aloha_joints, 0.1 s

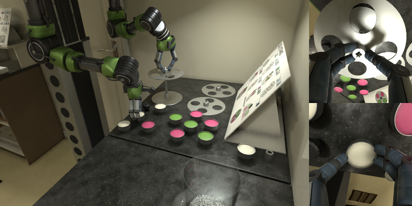R joints -6 -13 97 39 -93 77, 351 -125 896, 0 0 -100, 30 -95 0, 44, tips 0 -31 145, 12 31 146, -12 29 147. L joints -30 -10 117 -36 -95 -111, 393 107 1023, -3 -4 -100, 70 71 -5, 13, tips 0 15 145, 12 -16 146, -12 -15 146. Torso joints 822. Base. Camera 771 -762 1353, -41 78 -48, 90 43 -7
[-0.524, -0.174, 2.034, -0.626, -1.651, -1.938, 0.11, 0.000, 0.015, 0.145, 0.012, -0.016, 0.146, -0.012, -0.015, 0.146, -0.099, -0.218, 1.693, 0.679, -1.629, 1.349, 0.35, 0.000, -0.031, 0.145, 0.012, 0.031, 0.146, -0.012, 0.029, 0.147, 0.822, 0.000, 0.000, 0.000]

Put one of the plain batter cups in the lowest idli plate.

[-0.521, -0.180, 2.003, -0.624, -1.619, -1.917, 0.00, 0.000, -0.002, 0.137, 0.012, 0.002, 0.139, -0.012, 0.001, 0.139, -0.099, -0.218, 1.694, 0.679, -1.630, 1.349, 0.23, 0.000, -0.010, 0.140, 0.012, 0.013, 0.142, -0.012, 0.011, 0.142, 0.822, 0.000, 0.000, 0.000]
